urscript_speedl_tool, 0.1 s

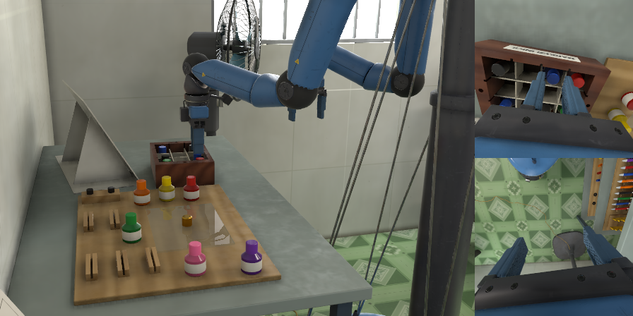R 225 377 1709, 0 100 0, -92 0 -38, 94. L -107 414 1456, 0 100 0, 21 0 -98, 30. Base. Camera 496, 0 29 96, 100 -1 0

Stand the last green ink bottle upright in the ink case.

speedl(in_tool([0.000, 0.000, 0.000, 0.00, 0.00, 0.00]), a=5) # right
rq_move(0) # right
speedl(in_tool([-0.052, 0.098, -0.064, 0.01, -0.01, 0.17]), a=5) # left
rq_move(173) # left
set_base([0.000, 0.000, 0.00])
